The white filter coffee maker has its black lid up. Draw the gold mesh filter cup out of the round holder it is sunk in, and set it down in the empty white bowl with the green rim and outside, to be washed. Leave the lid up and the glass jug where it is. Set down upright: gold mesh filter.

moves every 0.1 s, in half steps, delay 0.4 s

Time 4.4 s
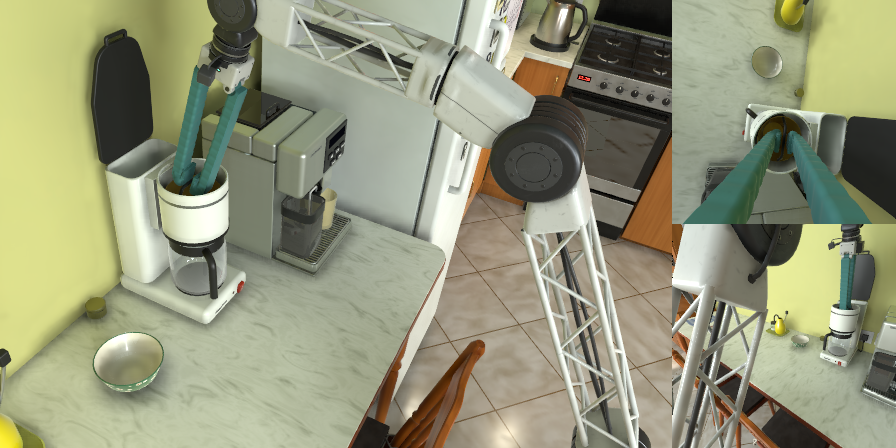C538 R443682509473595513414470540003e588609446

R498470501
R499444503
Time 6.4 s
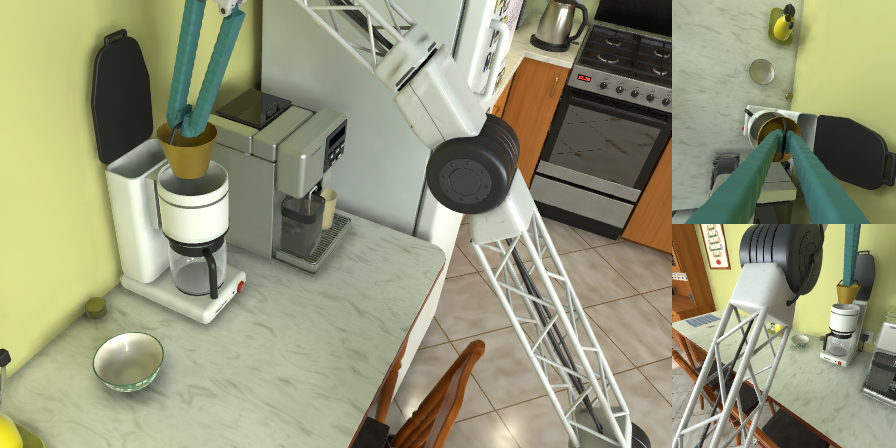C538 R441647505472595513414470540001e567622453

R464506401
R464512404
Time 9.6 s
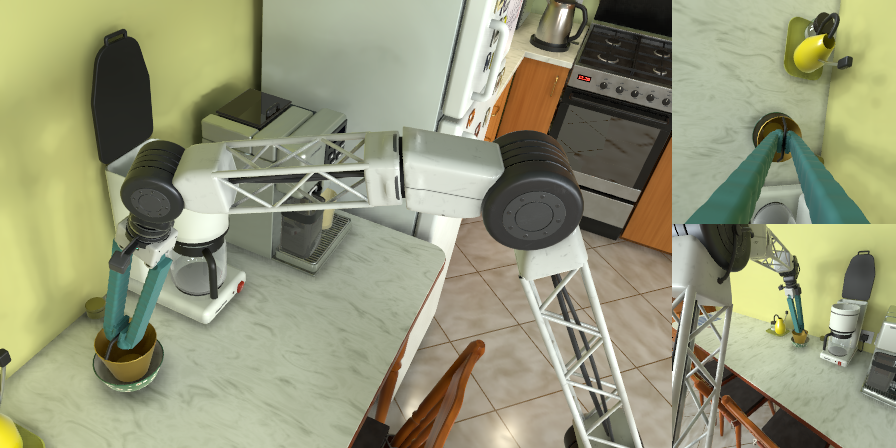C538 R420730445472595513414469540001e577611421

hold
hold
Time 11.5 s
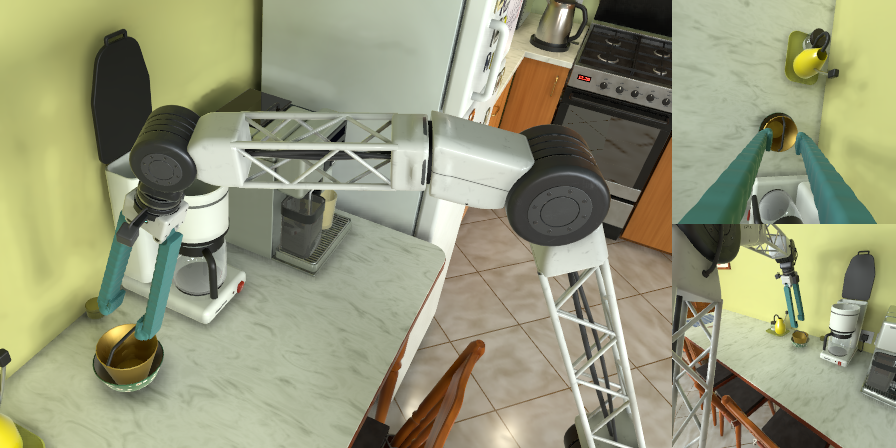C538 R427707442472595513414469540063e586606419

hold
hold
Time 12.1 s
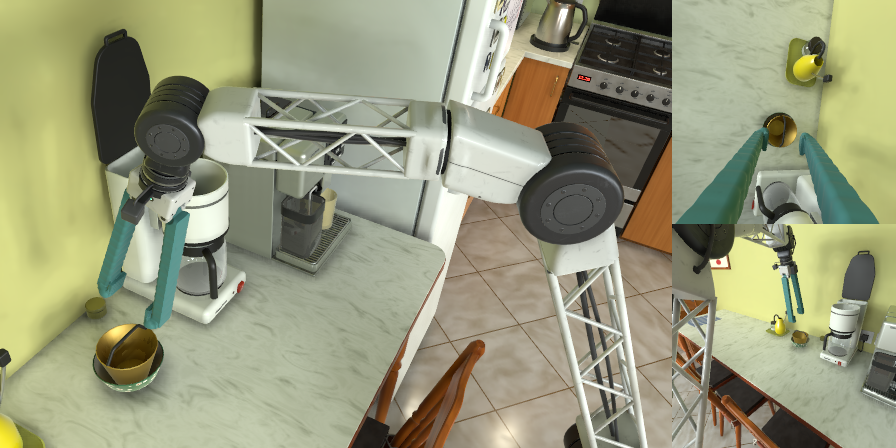C538 R430700440473595513414470540072e587606418

hold
hold
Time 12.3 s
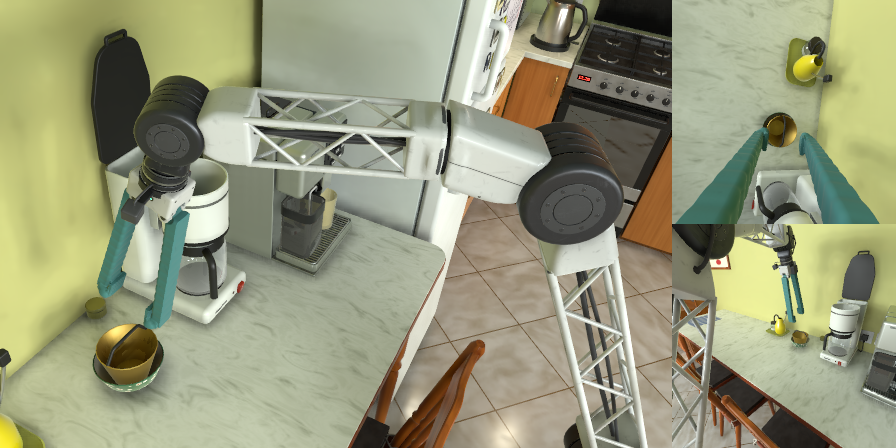C538 R430700440473595513414470540072e587606418

hold
hold
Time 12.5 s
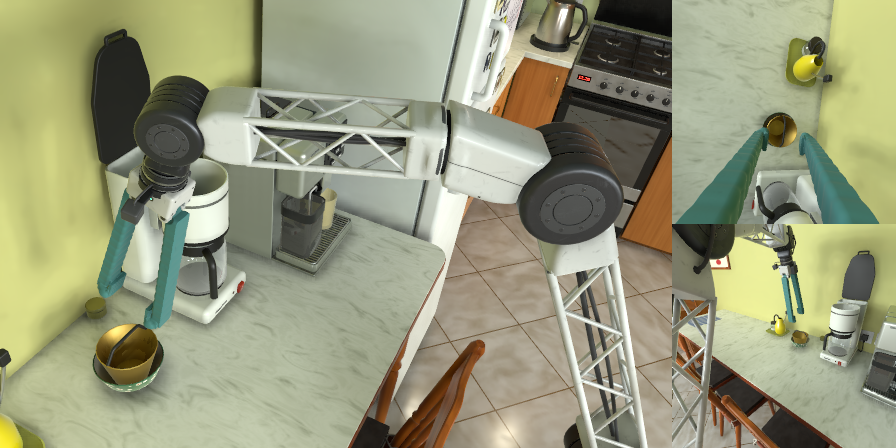C538 R430700440473595513414470540072e587606418

hold
hold
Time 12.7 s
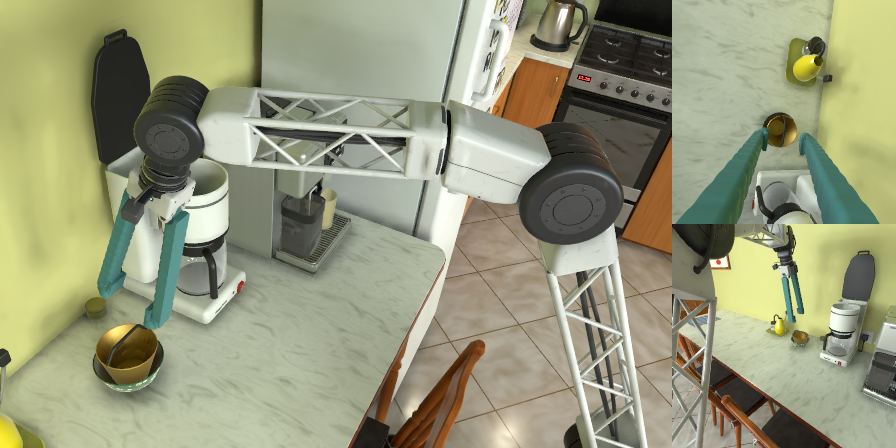C538 R430700440473595513414470540072e587606418

done
